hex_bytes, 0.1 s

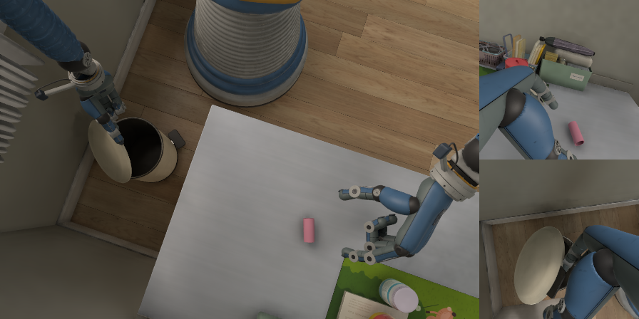R -398 1080 220, 32 65 -69, -41 75 52, 54, tips 26 19 198, 26 129 200, 11 70 119, -18 65 106. L 269 809 -61, -72 70 -1, -1 0 100, 74, tips 27 -7 198, 27 -143 200, 10 -70 120, -19 -64 106. Camera 1659, 1 99 12, 100 -1 0

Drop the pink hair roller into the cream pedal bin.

8097F97FF7FB806806A5780080080080B7FA7F380080080080080080080080080080080080084B800800800800800800800800800800800800
